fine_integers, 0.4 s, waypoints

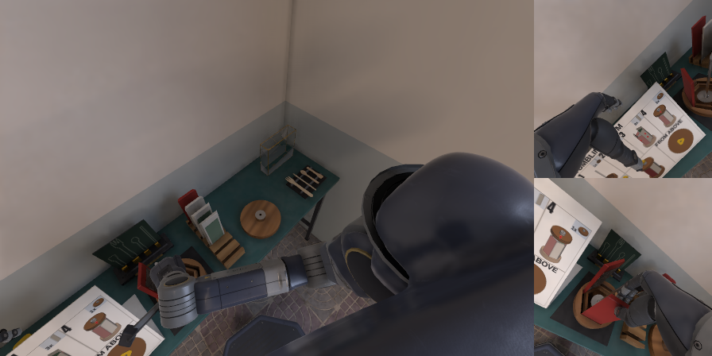R 358 87 220, 2 1 -100, 98 20 2, 6, tips 15 37 125, 24 57 126, 7 57 125, -10 43 56, -22 41 51. L 342 360 344, 0 0 -100, -100 -1 0, 96, tips 15 12 123, 21 -106 124, 4 -106 125, -13 -107 122, -28 -104 102. Base. Camera 94 -41 886, 50 -34 -79, -56 -83 0
35795,8728,21953,19827,24230,250,560,1533,3655,12464,2408,5708,12563,658,5722,12521,-1048,4281,5623,-2198,4138,5110,34163,35972,34422,22278,-22114,32,9600,1504,1198,12309,2111,-10566,12424,401,-10619,12530,-1255,-10691,12154,-2815,-10436,10223,0,0,0

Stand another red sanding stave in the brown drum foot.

35724,8698,21058,19781,24166,250,0,1691,4770,12132,2289,5149,12362,604,5174,12250,-1070,4309,5613,-2131,4062,5195,34142,35956,34437,22279,-22116,30,9600,1502,1198,12309,2112,-10565,12424,400,-10619,12530,-1256,-10691,12154,-2816,-10436,10223,-14,3,-2
